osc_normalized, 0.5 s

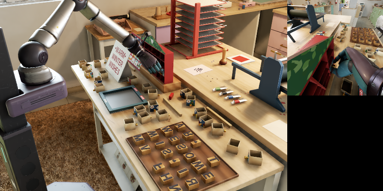R 689 -101 126, 55 -18 -82, -29 -96 1, 7, tips 15 31 125, 15 62 126, 6 44 74, -10 40 66, -21 39 60. Base. Camera -339 -1151 788, 57 66 -49, 75 -66 -3

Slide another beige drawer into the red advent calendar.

[-0.224, 0.014, 0.055, 0.001, 0.016, 0.202, 0.67, 0.005, -0.044, 0.000, -0.003, 0.041, -0.002, 0.000, 0.000, 0.000, 0.000, 0.000, 0.000, 0.000, 0.000, 0.000, 0.000, 0.000, 0.000]
